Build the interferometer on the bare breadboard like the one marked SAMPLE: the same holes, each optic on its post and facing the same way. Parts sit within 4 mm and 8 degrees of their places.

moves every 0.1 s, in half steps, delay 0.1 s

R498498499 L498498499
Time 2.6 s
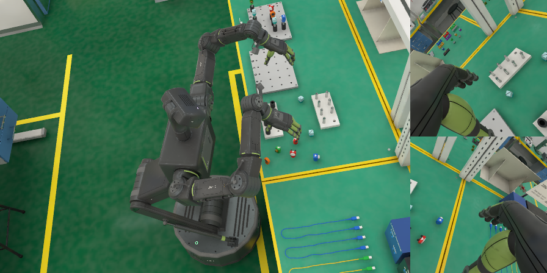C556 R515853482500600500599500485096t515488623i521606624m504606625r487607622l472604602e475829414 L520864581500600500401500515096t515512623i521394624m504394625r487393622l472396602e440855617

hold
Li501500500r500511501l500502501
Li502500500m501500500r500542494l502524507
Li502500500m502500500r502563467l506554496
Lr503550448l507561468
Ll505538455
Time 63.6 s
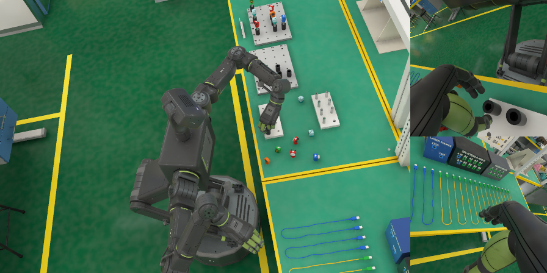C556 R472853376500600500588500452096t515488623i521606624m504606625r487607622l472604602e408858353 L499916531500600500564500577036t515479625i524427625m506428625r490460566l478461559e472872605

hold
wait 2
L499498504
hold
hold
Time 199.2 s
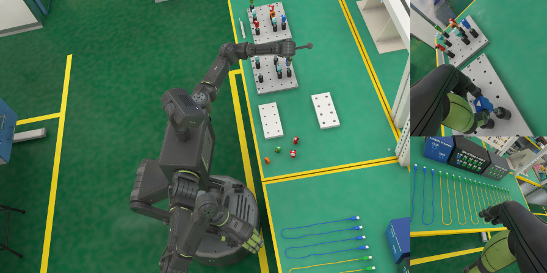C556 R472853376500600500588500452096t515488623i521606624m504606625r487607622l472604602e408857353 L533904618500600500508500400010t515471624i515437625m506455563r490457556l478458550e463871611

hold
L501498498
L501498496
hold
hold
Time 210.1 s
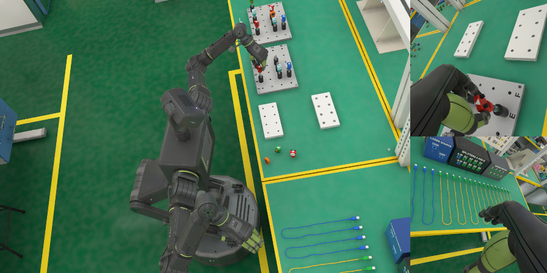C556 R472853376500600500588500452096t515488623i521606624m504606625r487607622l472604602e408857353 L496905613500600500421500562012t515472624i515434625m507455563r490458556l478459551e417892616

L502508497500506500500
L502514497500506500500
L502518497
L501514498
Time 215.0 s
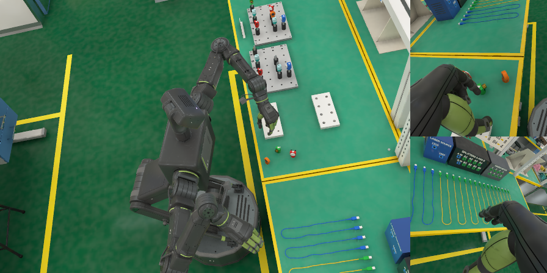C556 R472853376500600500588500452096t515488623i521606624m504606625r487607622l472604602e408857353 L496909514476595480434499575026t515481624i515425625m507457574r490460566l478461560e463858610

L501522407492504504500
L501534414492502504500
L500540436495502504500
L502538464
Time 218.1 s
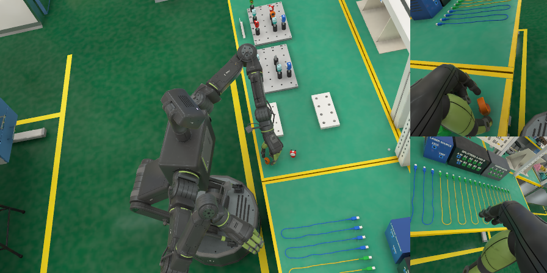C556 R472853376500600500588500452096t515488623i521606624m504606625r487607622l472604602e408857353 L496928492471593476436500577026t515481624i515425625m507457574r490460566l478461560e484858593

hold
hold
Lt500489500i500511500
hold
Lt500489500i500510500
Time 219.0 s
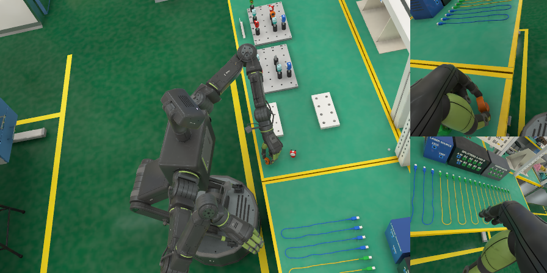C556 R472853376500600500588500452096t515488623i521606624m504606625r487607622l472604602e408857353 L496928492471593476435500576013t515473624i516433625m507456573r490460564l479461558e484858593

Lt501487497i501514496m500500497r500500497l500500498
Lm500500497l500500498
Lm500500497r500500497l500500498
Lt502486497m500500497r500500497l501499498
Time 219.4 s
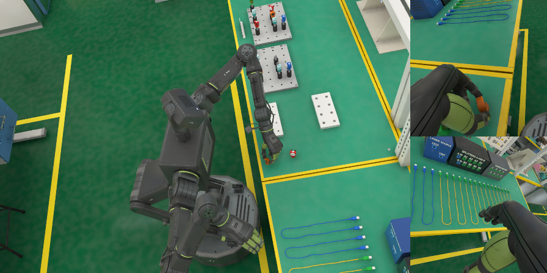C556 R472853376500600500588500452096t515488623i521606624m504606625r487607622l472604602e408857353 L496928492471593476435500576013t515473624i515435625m507456569r490460561l479460556e484858593

L500490507
L501470516498498499500t502486496m500500497r500499497l500499498
L506458539500492500500
L512456571500486500500
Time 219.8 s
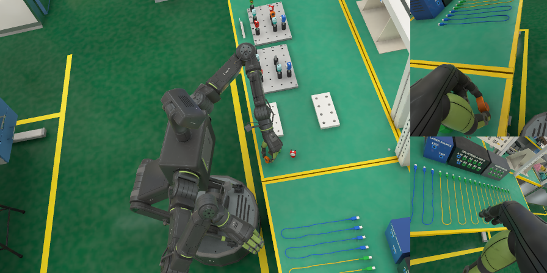C556 R472853376500600500588500452096t515488623i521606624m504606625r487607622l472604602e408857353 L496924494472593475434500575013t515473624i515435625m507456565r491459558l479459553e479857598

L516462593499482502500m500499498r499499499l500499498
L517468602499480502500
L518474605500480500500
L519478606500480500500r500498499
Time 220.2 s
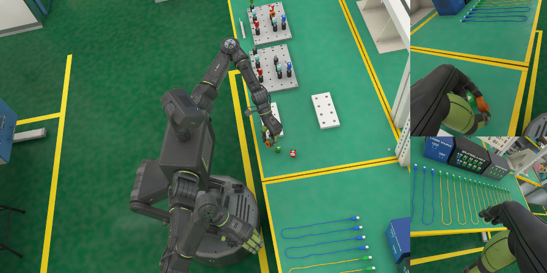C556 R472853376500600500588500452096t515488623i521606624m504606625r487607622l472604602e408857353 L500916514476593471424501565013t515473624i515435625m507455563r490458557l478458551e456864613

L521480607502478501500
L522478605502478501500
L522478605502480501500
L522480608502480501500
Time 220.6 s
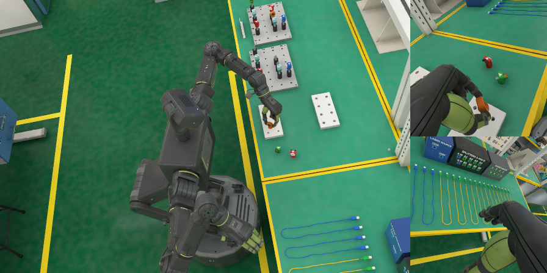C556 R472853376500600500588500452096t515488623i521606624m504606625r487607622l472604602e408857353 L504912537481592467415501552013t515473624i515435625m507455563r490457556l478458551e437875619

L521482607502480501500
L521480607502478501500
L521480607503478500500e465528497
L522480608503478500500e475524497
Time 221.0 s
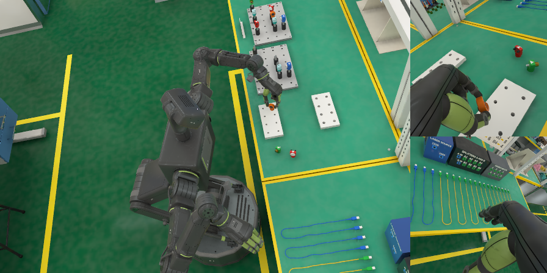C556 R472853376500600500588500452096t515488623i521606624m504606625r487607622l472604602e408857353 L508907560486592465407500538013t515473624i515435625m507455563r490457556l478458551e426882619

L522478608502478501500e484512498
L522476605502480501500e493504500
L523476604502480501500e500502500
L523476604502478501500
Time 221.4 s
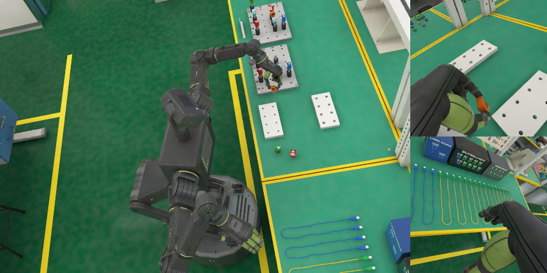C556 R472853376500600500588500452096t515488623i521606624m504606625r487607622l472604602e408857353 L513903584492593463403500523013t515473624i515435625m507455563r490457556l478458551e424884618

L523476604502478501500
L522476603502478501500
L519478603501478498500
L519482603501478498500
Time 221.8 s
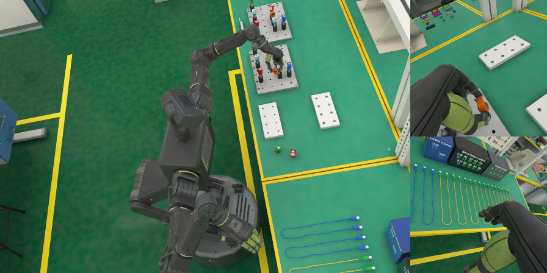C556 R472853376500600500588500452096t515488623i521606624m504606625r487607622l472604602e408857353 L517898607498592462400500506013t515473624i515435625m507455563r490457556l478458551e426882619

L516500593502480501500e522492501
L514528579502484501500
L511542555503488500500
L506542526
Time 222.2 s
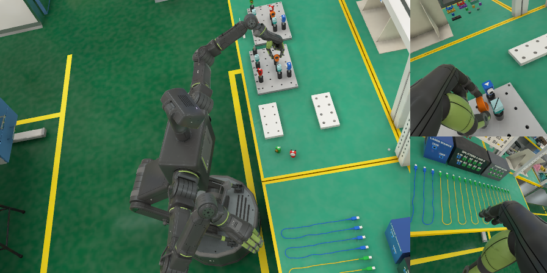C556 R472853376500600500588500452096t515488623i521606624m504606625r487607622l472604602e408857353 L520899625502592462400500494013t515473624i515435625m507455563r490457556l478458551e429880619

L502530507t500486497i502513497
L500512500
hold
hold
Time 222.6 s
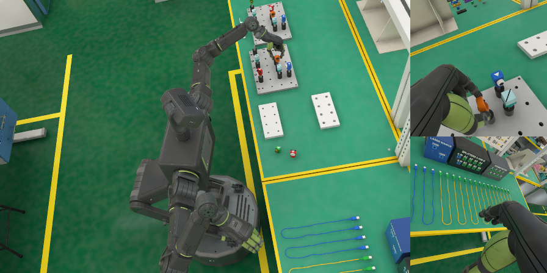C556 R472853376500600500588500452096t515488623i521606624m504606625r487607622l472604602e408857353 L520906629503593463400500491013t514473624i515434625m507455563r490457556l478458551e428881619

hold
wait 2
L504498495
hold
hold
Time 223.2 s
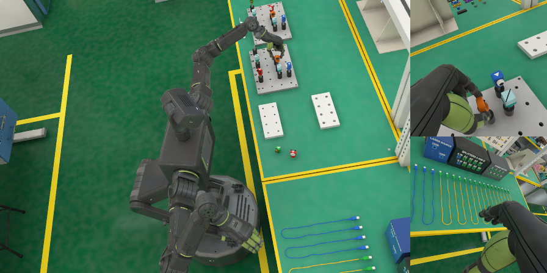C556 R472853376500600500588500452096t515488623i521606624m504606625r487607622l472604602e408857353 L521906628504593463400500491013t514473624i515434625m507455563r490457556l478458551e428881619

hold
L498504496500496500500
L496508495500494500500t502486496
L497512498500496500500
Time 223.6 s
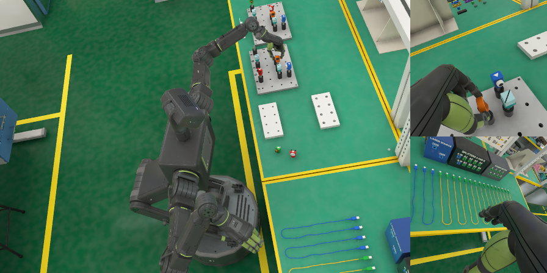C556 R472853376500600500588500452096t515488623i521606624m504606625r487607622l472604602e408857353 L520907628504593463401500489013t514473624i515434625m507455563r490457556l478458551e426882619

L500514497
L501510498
hold
hold
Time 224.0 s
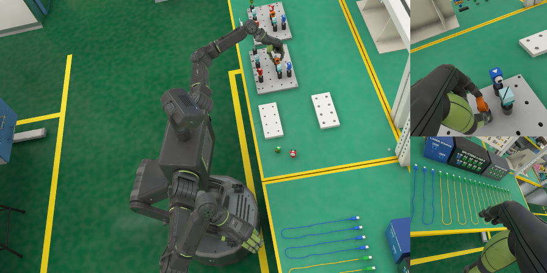C556 R472853376500600500588500452096t515488623i521606624m504606625r487607622l472604602e408857353 L520909628505593463401500488013t514472624i515434625m507455563r490457556l478458551e426882619

hold
L501502498
L501506498500498500500
L500506500
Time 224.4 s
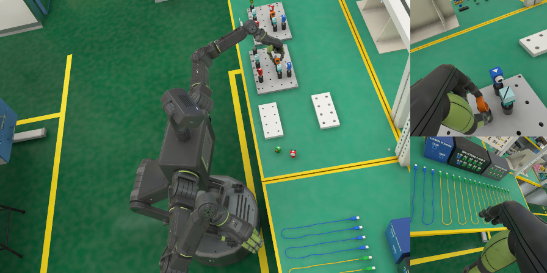C556 R472853376500600500588500452096t515488623i521606624m504606625r487607622l472604602e408857353 L520910628505593463401500488013t514472624i515434625m507455563r490457556l478458551e425882619

hold
hold
L501502498
Lt502490497i502510497
Lt500497499i500503499
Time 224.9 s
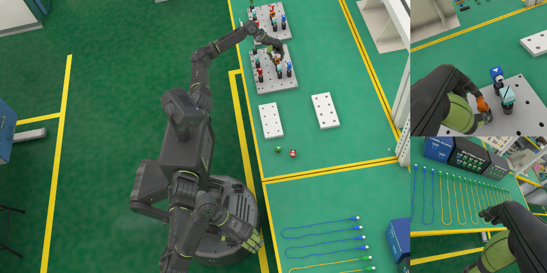C556 R472853376500600500588500452096t515488623i521606624m504606625r487607622l472604602e408857353 L520910628505593463401501487013t515472624i515434625m507455563r490457556l478458551e425882619

Lt500501500i500499500
Lt500503500i500497500
Lt500505500i500495500
Lt500509500i500491500m500501505r500502504l500502504
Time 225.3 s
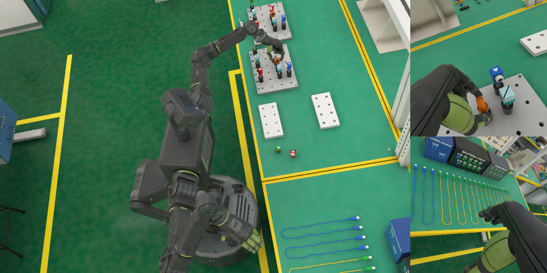C556 R472853376500600500588500452096t515488623i521606624m504606625r487607622l472604602e408857353 L520910628505593463401500487017t515475624i515432625m507455563r490457556l478458551e425882619

Lt500506500i500493500m500502507r500501503l500501503
Li500497500m499501508r500502507l501502506
L502494497m499500506r500501504
L501476496r500500504l500500503
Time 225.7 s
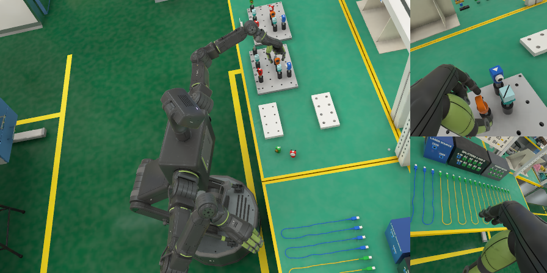C556 R472853376500600500588500452096t515488623i521606624m504606625r487607622l472604602e408857353 L520910628505593463401500487026t515482624i515424625m506457571r490459561l479460556e425882619

L501458486502502501500m500500502r500500502l500500502
L505462449504504501500r500500502l500500502
L508474412507508500500m500500501e496504499
L508488394509508501500r500501501e498508499
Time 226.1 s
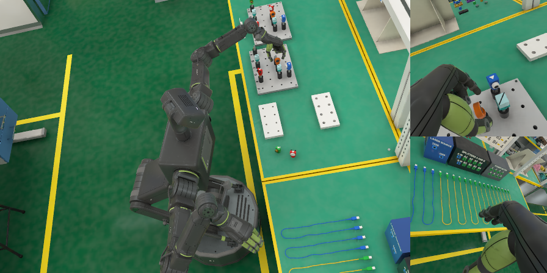C556 R472853376500600500588500452096t515488623i521606624m504606625r487607622l472604602e408857353 L521904620504594465401500489026t515482624i515425625m506457573r490459565l479461559e425882619

L509498390509508501500r500501501
L505504388509510501500
L504504386507510500500
L503504388508510499500
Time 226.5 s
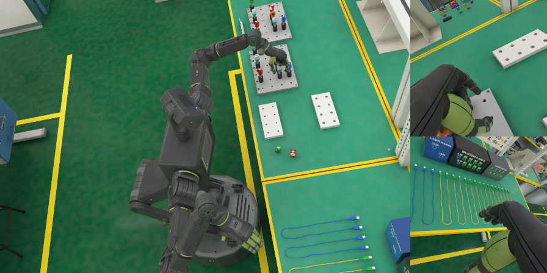C556 R472853376500600500588500452096t515488623i521606624m504606625r487607622l472604602e408857353 L522903596501596472400500496026t515482624i515425625m506457574r490460566l479461559e426881619

L502504390508510499500
L503506391507510500500
L506508390509508501500
L506508390510508500500
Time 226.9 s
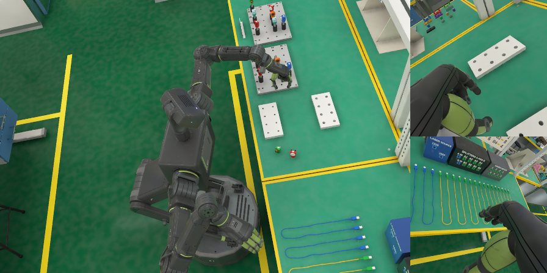C556 R472853376500600500588500452096t515488623i521606624m504606625r487607622l472604602e408857353 L522905572499598478400500504026t515482624i515425625m506457574r490460566l479461559e435875619

L503506391508510499500
L503506391508510499500
L505508392508508499500e587454472
L506506393508508499500e590444465
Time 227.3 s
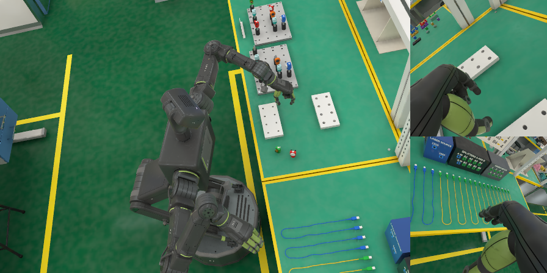C556 R472853376500600500588500452096t515488623i521606624m504606625r487607622l472604602e408857353 L523907548499599486401500511026t515482624i515425625m506457574r490460566l479461559e452866615

L506504393508510499500
L506508390508510499500
L505510388508510499500
L505510392507508498500
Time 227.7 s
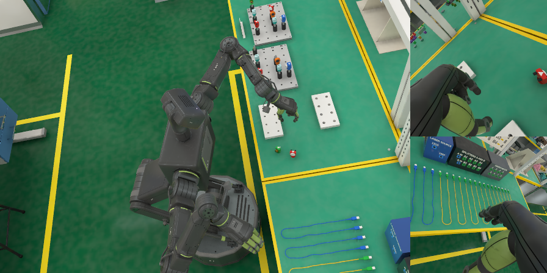C556 R472853376500600500588500452096t515488623i521606624m504606625r487607622l472604602e408857353 L525909524499600493402500518026t515482624i515425625m506457574r490460566l479461559e475855601

L504512396507508498500e583468410
L502524405507508498500e572478412
L502534420507506498500e560494418
L499538450504504498500e540508442
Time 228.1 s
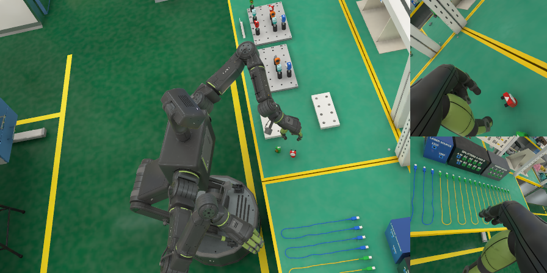C556 R472853376500600500588500452096t515488623i521606624m504606625r487607622l472604602e408857353 L526913502500600499403500524026t515482624i515425625m506457574r490460566l479461559e491850582

L498532479
L498518496
hold
hold
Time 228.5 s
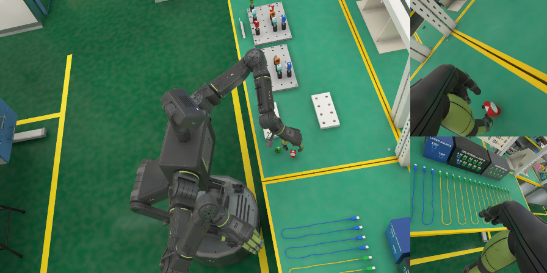C556 R472853376500600500588500452096t515488623i521606624m504606625r487607622l472604602e408857353 L526919497500600500403500525026t515482624i515425625m506457574r490460566l479461559e494852578

L499498502
hold
hold
L499498504
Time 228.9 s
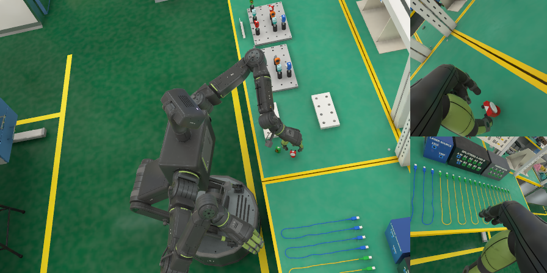C556 R472853376500600500588500452096t515488623i521606624m504606625r487607622l472604602e408857353 L526919497500600500403500525026t515482624i515425625m506457574r490460566l479461559e494852578

L498500506
hold
hold
hold
L499510502
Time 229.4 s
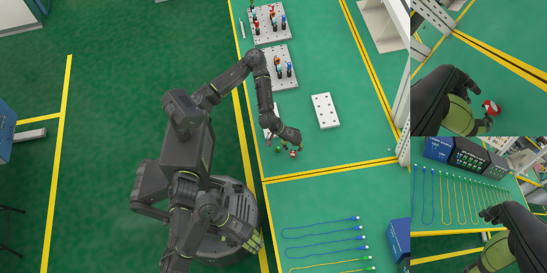C556 R472853376500600500588500452096t515488623i521606624m504606625r487607622l472604602e408857353 L525919498500600500403500525026t515482624i515425625m506457574r490460566l479461559e494852579

L500524500
L500530500
L500528500
L499524502
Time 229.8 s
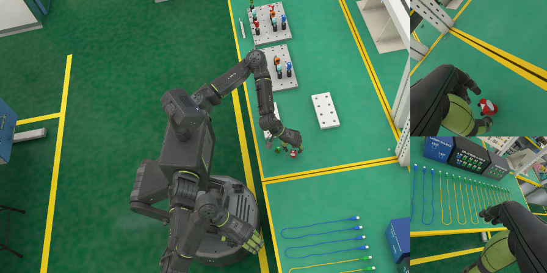C556 R472853376500600500588500452096t515488623i521606624m504606625r487607622l472604602e408857353 L526925497500600500403500525026t515482624i515425625m506457574r490460566l479461559e495856578

L499520502
hold
L499502502
hold
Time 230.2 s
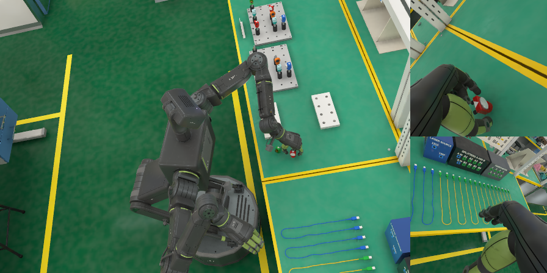C556 R472853376500600500588500452096t515488623i521606624m504606625r487607622l472604602e408857353 L526928497500600500403500525026t515482624i515425625m506457574r490460566l479461559e496858577

hold
Lt500489500i500512500
hold
Lt500489500i500511500
Lt500502500i500503500
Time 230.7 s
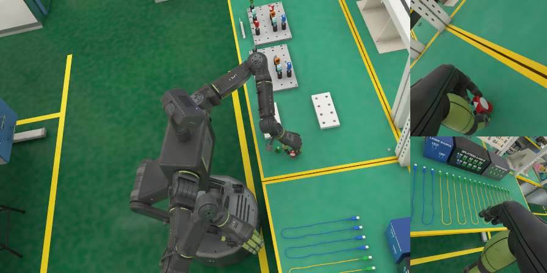C556 R472853376500600500588500452096t515488623i521606624m504606625r487607622l472604602e408857353 L525928497500600500403500525013t515474624i515434626m506457574r490460566l479461559e496858577

Lt501497499i501506498
Lt501491497i502511496m500500497r500500497l500500498
Lt501485496i502513496l501500497
Lm500500497r500500497
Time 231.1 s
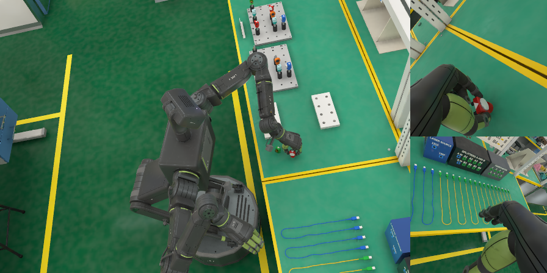C556 R472853376500600500588500452096t515488623i521606624m504606625r487607622l472604602e408857353 L525928497500600500403500525013t515474624i516436625m506457572r490460564l479461558e496858577

Lm500500497r500500497l501499498
Li502513496m500500497r500500497l500500498
Lm500500497r500500497l500500498
Lm500500497r500500497l500500498
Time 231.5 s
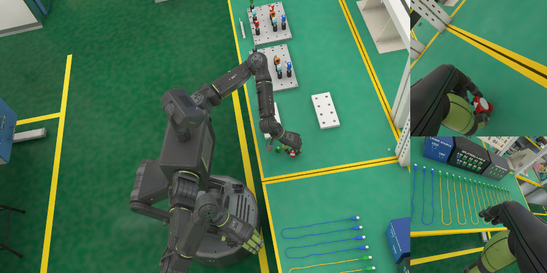C556 R472853376500600500588500452096t515488623i521606624m504606625r487607622l472604602e408857353 L525928497500600500403500525012t515474624i516436625m506457568r490460560l479460555e496858577

hold
L500486503t502487497m500500497r500499498l500499498
L500464503e493474502
L500442517
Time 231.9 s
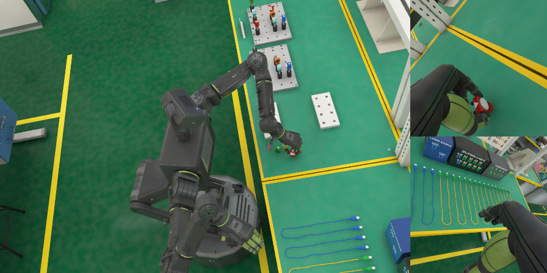C556 R472853376500600500588500452096t515488623i521606624m504606625r487607622l472604602e408857353 L526925497500600500403500525012t515474624i516436625m506457565r491459558l479459552e495855578

L499428539500502500500m500499498r499499499l500499499
L494432565500506500500
L492450588500508500500
L493468601499508502500m500499500r500499499
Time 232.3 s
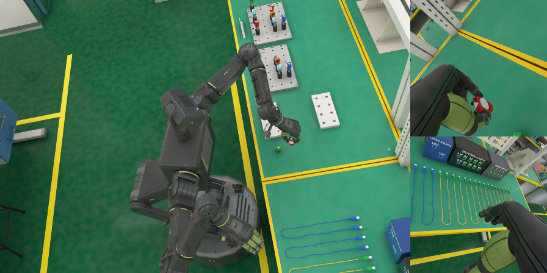C556 R472853376500600500588500452096t515488623i521606624m504606625r487607622l472604602e408857353 L525912508501600500404501527013t515474624i516436625m506456563r490459557l478458552e488851587

L496478604499510502500e411520584
L498482605502510501500
L498484605502508501500
L498486608500508500500
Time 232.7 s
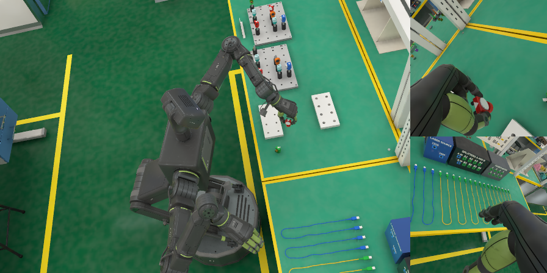C556 R472853376500600500588500452096t515488623i521606624m504606625r487607622l472604602e408857353 L524908531500600500406500534013t515474624i516436625m506455563r490458556l478458551e468856606

L497484609500510500500
L496482606502510501500
L497482602502510501500
L498484600503510500500
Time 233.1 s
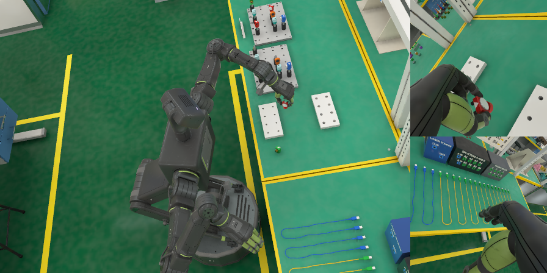C556 R472853376500600500588500452096t515488623i521606624m504606625r487607622l472604602e408857353 L523904557500600499409500541013t515474624i516436625m506455563r490458556l478458551e445869617

L497484602501510498500
L495484605500508500500
L498482608502508501500e469526502
L499484606502510501500
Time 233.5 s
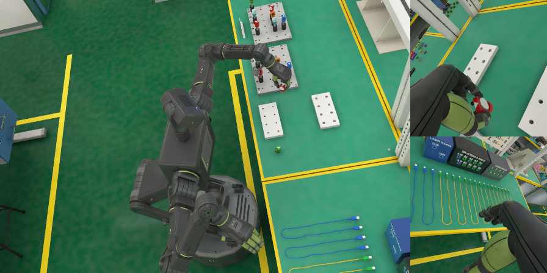C556 R472853376500600500588500452096t515488623i521606624m504606625r487607622l472604602e408857353 L522900580500600499412501547013t515474624i516436625m506455563r490458556l478458551e435876619

L498486605502510501500
L496486606502510501500
L495486605502510501500
L494486602502508501500
